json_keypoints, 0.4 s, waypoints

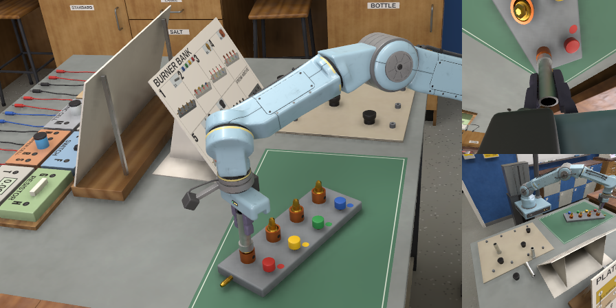R 615 404 111, 0 0 -100, -80 61 0, 21. Base. Camera 261 1320 860, 31 -80 -52, -95 -30 -11
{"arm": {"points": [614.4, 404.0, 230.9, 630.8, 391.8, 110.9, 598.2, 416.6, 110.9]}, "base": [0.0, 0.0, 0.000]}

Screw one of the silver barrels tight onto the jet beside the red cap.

{"arm": {"points": [612.5, 401.6, 229.9, 624.1, 390.5, 109.9, 601.2, 413.0, 109.9]}}
